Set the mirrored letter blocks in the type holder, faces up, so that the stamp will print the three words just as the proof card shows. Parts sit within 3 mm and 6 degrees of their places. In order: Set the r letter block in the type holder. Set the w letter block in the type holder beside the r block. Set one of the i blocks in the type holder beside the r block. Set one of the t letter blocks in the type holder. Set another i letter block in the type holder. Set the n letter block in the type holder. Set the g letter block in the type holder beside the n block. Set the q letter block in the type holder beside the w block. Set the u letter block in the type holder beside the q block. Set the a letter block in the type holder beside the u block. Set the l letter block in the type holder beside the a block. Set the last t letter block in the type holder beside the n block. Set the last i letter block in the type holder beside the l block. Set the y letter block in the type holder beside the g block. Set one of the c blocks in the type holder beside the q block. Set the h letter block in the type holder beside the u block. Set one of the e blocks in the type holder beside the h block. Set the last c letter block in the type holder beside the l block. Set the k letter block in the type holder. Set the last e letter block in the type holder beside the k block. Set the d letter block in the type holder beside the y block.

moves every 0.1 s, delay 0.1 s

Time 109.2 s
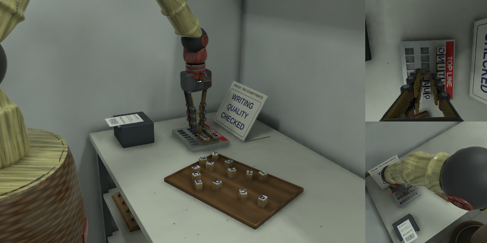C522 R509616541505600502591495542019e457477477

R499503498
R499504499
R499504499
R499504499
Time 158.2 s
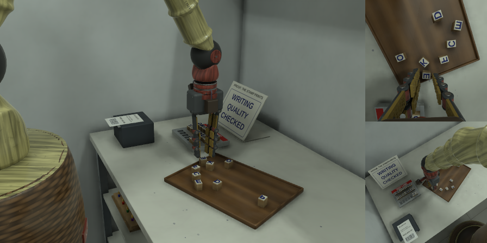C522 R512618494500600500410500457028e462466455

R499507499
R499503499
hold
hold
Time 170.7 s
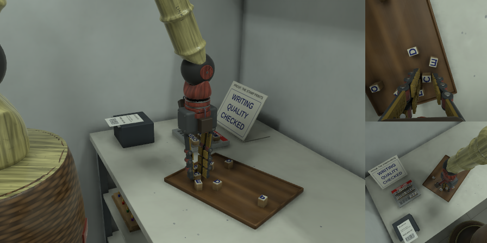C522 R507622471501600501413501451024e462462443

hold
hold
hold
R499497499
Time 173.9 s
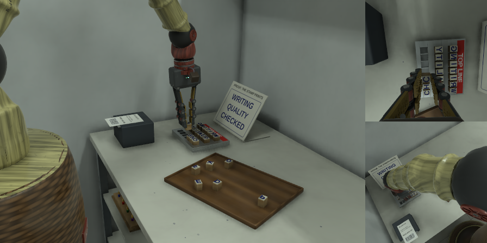C522 R500612537506600502591494541019e451469474

hold
R499499498
hold
hold
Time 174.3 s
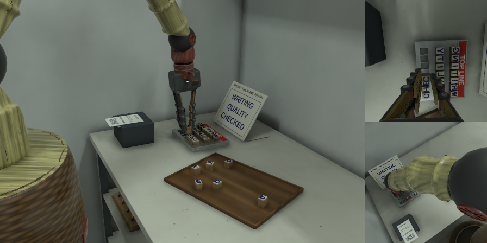C522 R500614537506600503591493542019e452471475

hold
R499501499
R498503499
R498504499
R498503499
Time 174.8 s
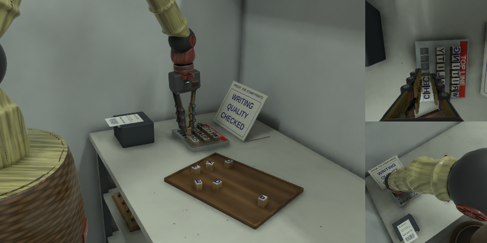C522 R500616537506600503591494542019e452472475

R499504498
R499504498
R499504499
R499504500
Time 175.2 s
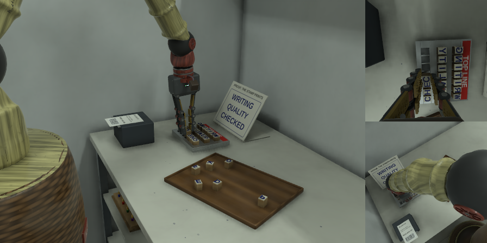C522 R500618537506600503591494542019e453473476

R500503499500500501500
R500502499499500502500
R500502499499500503500
R500502500499500503500
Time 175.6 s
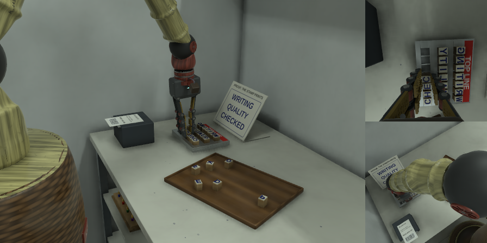C522 R500620537504600502591495542019e454475477

R500500499499500502500
hold
R499499499500500500500
hold
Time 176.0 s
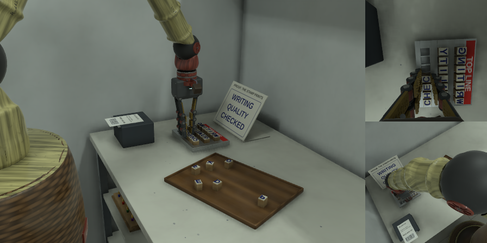C522 R500621537501600500591499542019e455477478

R499499499500500500514
R499499499500500500505
hold
hold
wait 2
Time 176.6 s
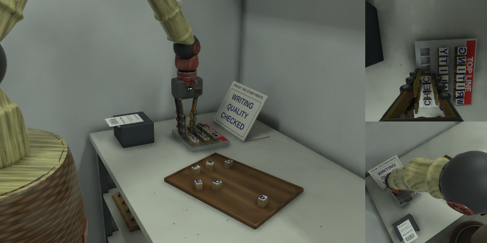C522 R500621537501600500591499542024e455477478

R499496499
R499489499
R500480498500501500504
R503471489500505500500
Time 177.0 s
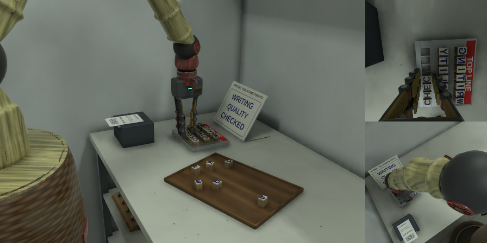C522 R500620537501600500591499542024e455476477

R506467477500510500500
R509474465500514500500
R512485459500518500500
R513495456500520500500
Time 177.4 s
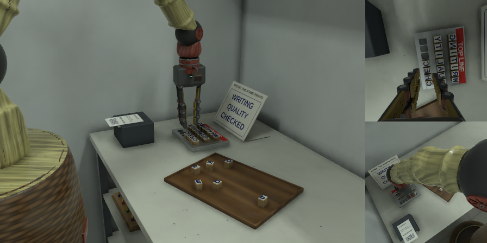C522 R503608529501600501595498530028e454467469

R514498457500520500500
R513499456500520500500
R513498456499520500500
R512499457499519500500
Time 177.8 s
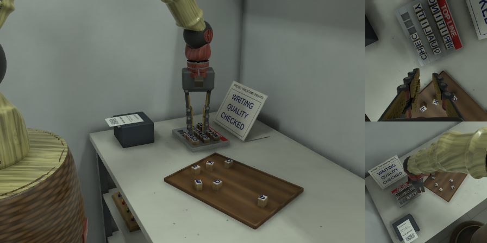C522 R509608511501600501600499501028e456462460

R512501458500518500500
R511505462500517500500
R509509468499515500500
R506515477499510500500
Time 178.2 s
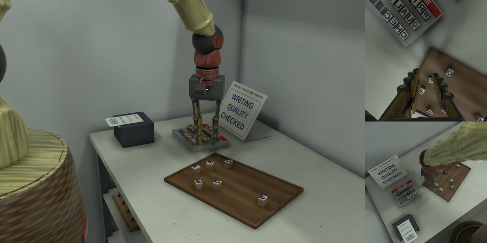C522 R515609494501600501597499474028e460460451

R504518486500506499500
R501516493500503499500
R500510497
R499504499
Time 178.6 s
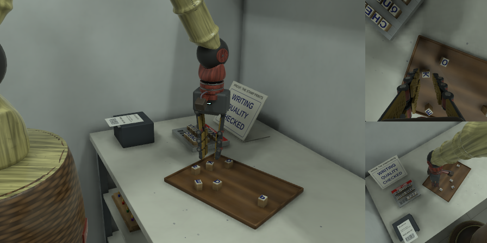C522 R517616487501600501593499464028e464464450

hold
hold
hold
R500503499
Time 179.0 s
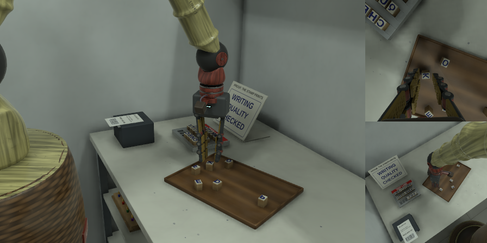C522 R517618487501600501593499464028e464465451

R500507499
R499509499
R499507499500499500481
R499503499
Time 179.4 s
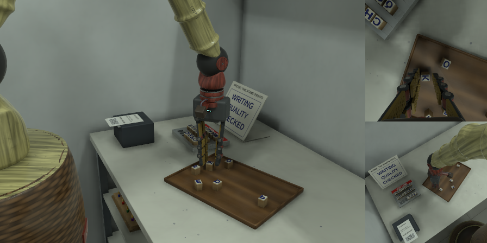C522 R517621487501600500593499464028e466467451

hold
hold
hold
hold
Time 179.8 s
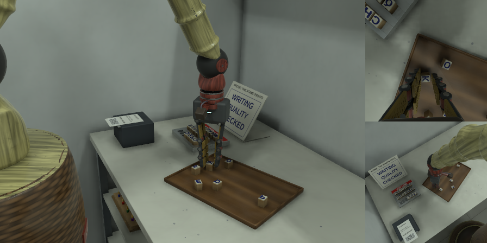C522 R517622487501600500594499465020e466467452

hold
hold
R499497499
R499489499
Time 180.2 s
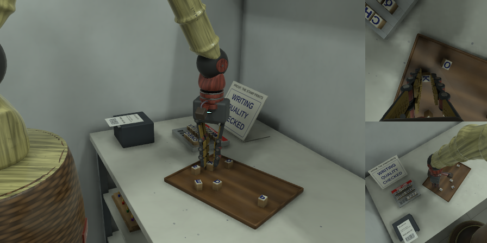C522 R517622487501600500594499465019e466467452

R499479500500502500500
R497466506500509500500
R494461514500518500500
R492467524500529500500
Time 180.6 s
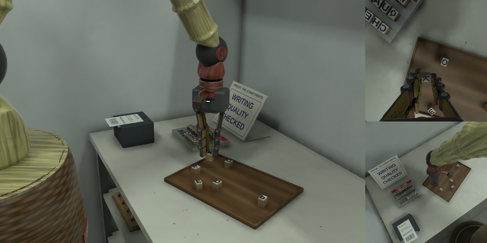C522 R516612489501600501590499456019e463463450

R489480530500538501500
R488491533500542501500
R489495533501542500500
R488497533501542500500
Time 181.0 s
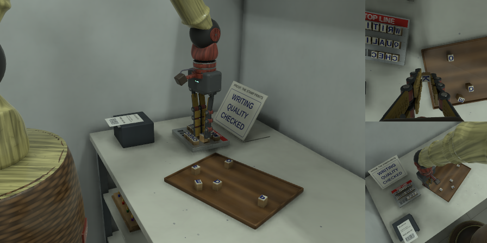C522 R512605502501600499554499416019e457459454

R488498532501543500500
R488498532500543500500
R488498533500543500500
R488498534500542500500
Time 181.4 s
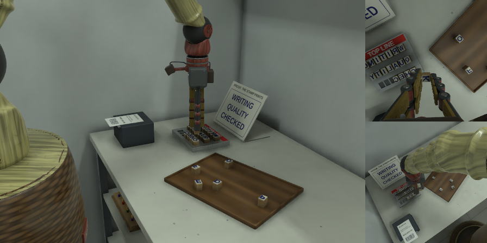C522 R507605516501600499495499400019e455462461

R488499533500542500500
R489499533500543500500
R489501532500542500500
R489505529500539501500
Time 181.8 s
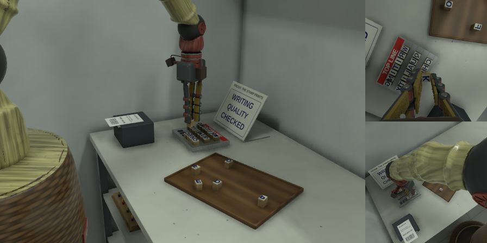C522 R503605531500600498438498422019e453466469

R491508526500534501500
R494512518500525501500
R496515511500515501500
R497515503501507501500
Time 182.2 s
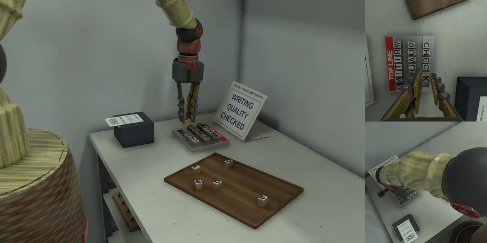C522 R500610541497600497411496455019e454472477

R499510500
R499505498
R499500499
hold
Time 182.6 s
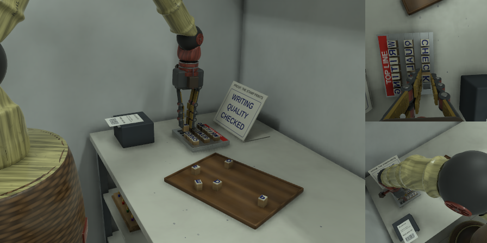C522 R499615542496600498409496459019e455476479

hold
hold
R499500498
R499503498
R499504498
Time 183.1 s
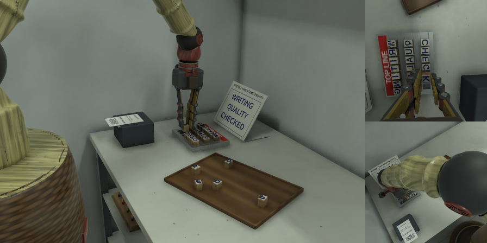C522 R499615542496600498409496458019e455476479

R500504499
R500503499
R499503499
R499503499
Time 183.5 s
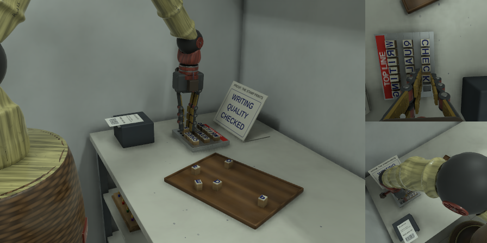C522 R499618541496600498409496458019e456478479

R499504499
R499503499500500499500
R499503499501500497500
R498502499502500496500
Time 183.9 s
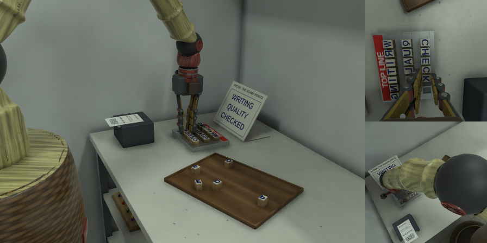C522 R499620541497600498409496458019e456479480

R498501498502500496500
hold
R499499499
hold
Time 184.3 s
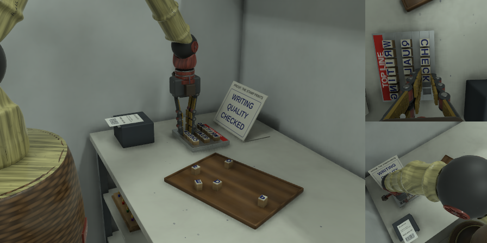C522 R499621541501600500409501458019e454478480

hold
R499499499500500500515
R499499499500500500505
hold
hold
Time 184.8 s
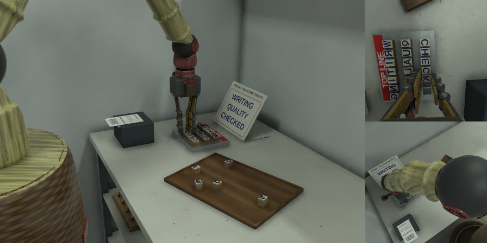C522 R499621541501600500409500458021e455478480

hold
R499490498
R499481498500499500504
R500470491500495500500
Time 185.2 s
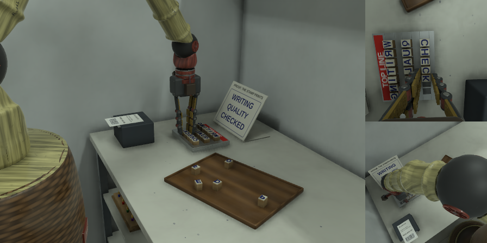C522 R499619541501600500409500458024e454478479

R501464479500490500500
R503467464500483500500
R504477451500477500500
R505488445500474500500
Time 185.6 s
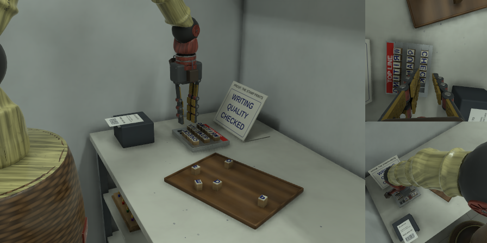C522 R500606531501600501419501442028e452467471

R506493444499473500500
R505496444499472500500
R505497444499472500500
R505498443499472500500
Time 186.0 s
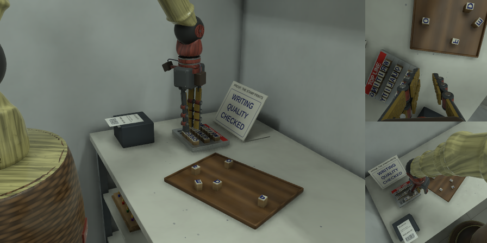C522 R503604507501600501448502415028e451458458

R505498443499472500500
R505500444499473500500
R505501447499474500500
R504504450498475500500
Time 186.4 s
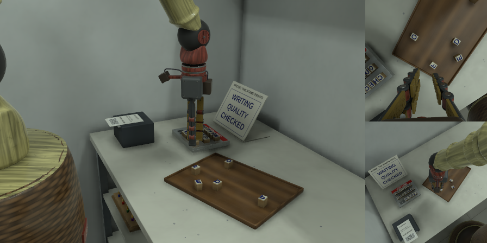C522 R505604484501600502485502401028e452453446

R504507455498477500500
R504511461499480500500
R503515467499484500500
R502518475499489500500
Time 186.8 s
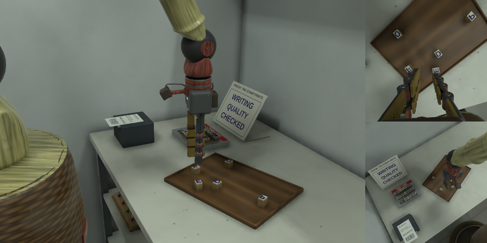C522 R507609466500600501517501401028e455453437

R501520485499493499500
R500517493
R499512497
R500505499
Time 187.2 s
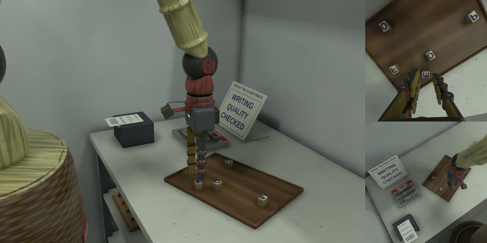C522 R508617461501600500525500403028e460457437

hold
hold
R499502499500499500500
R499507499
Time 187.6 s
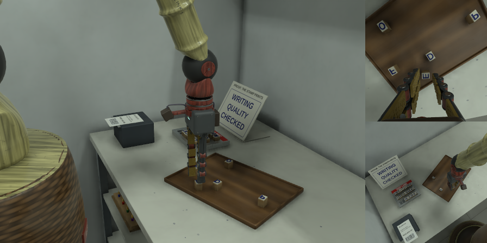C522 R508618461501600500525500403028e461458437

R499509499
R499507499500500500481
R499503499
hold
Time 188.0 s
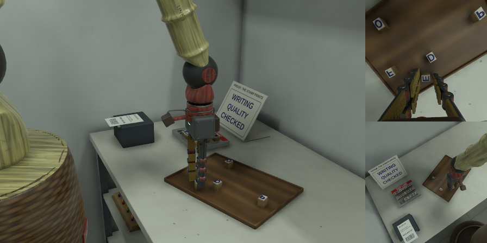C522 R508622461501600500526499403028e463460438

R499499499
hold
hold
hold
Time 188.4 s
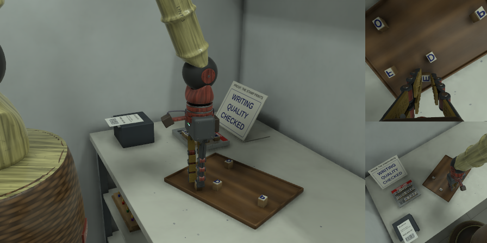C522 R508622461501600500526500403020e463461438

hold
R499497499
R499490499
R499481500
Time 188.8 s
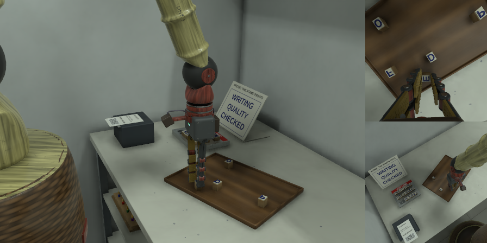C522 R508622461501600500526499403019e463461438

R499469506501496500500
R497462514500491500500
R496465529500482500500
R494474542500475501500
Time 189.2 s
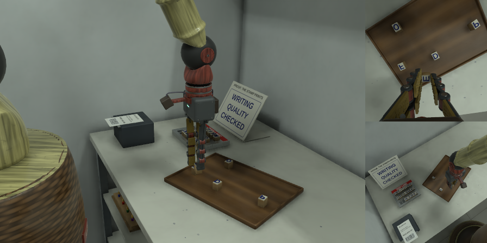C522 R507609465501600500535500406019e456454437

R494484550500471501500
R493490552500469501500
R493495552501469500500
R492497552501469500500
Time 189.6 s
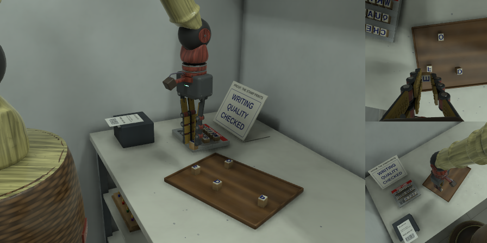C522 R505603486501600499570499429019e452453445

R492498552501468500500
R493498553501468500500
R493499553501469499500
R493499552501469499500
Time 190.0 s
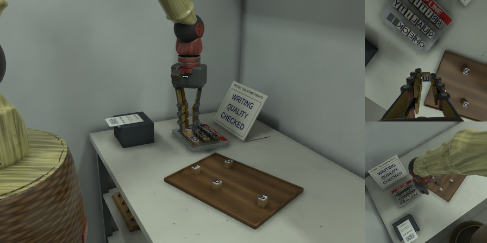C522 R502603509501600499595499467019e451457456

R492500549501470499500
R492501547501472499500
R493502543501474499500
R494505539501476498500
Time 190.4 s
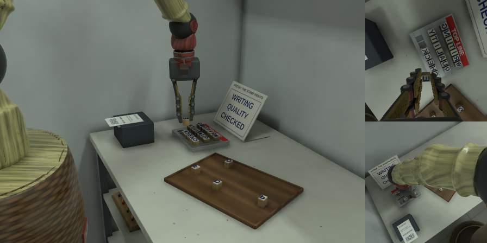C522 R499604530503600500599497510019e450462467

R495508534501479498500
R495512528501482499500
R496515519502488499500
R498516510502493499500
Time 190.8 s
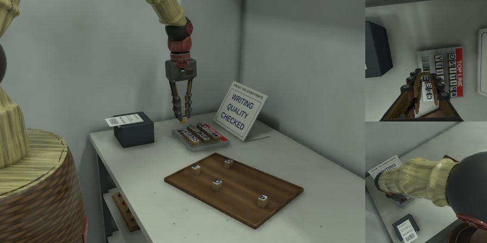C522 R497609544504600501592496538019e449469476

R499513502
R499509499
R499504498
hold
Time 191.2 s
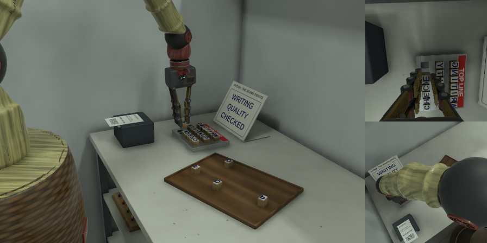C522 R497614546505600502591494542019e450473479

hold
R499499499
R498501499
R497502500500499500500
R497503500
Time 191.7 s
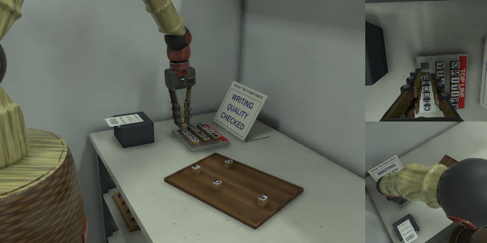C522 R496615546505600502591494542019e450474480

R499504499
R499504498
R500503499
R499503499
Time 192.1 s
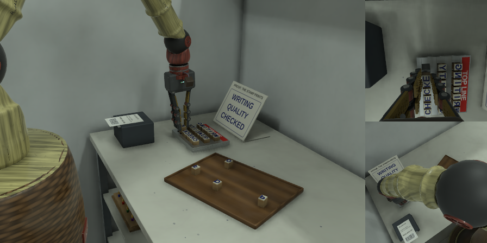C522 R496618546505600502590495542019e451476480

R499503499
R499503499500500500500
R500503499499500502500
R500503500499500503500
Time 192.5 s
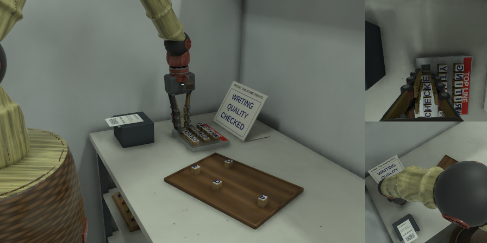C522 R496620546505600502590495542019e451477481

R500502500499500503500
R500500499499500502500
R499500499500500501500
hold
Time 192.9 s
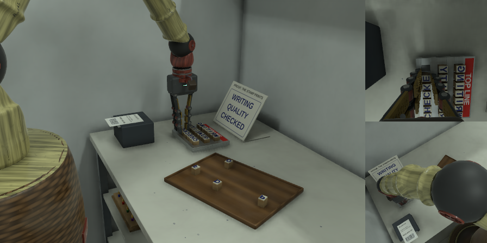C522 R496620546501600500591499542019e453479482

hold
R499498499
hold
hold
hold
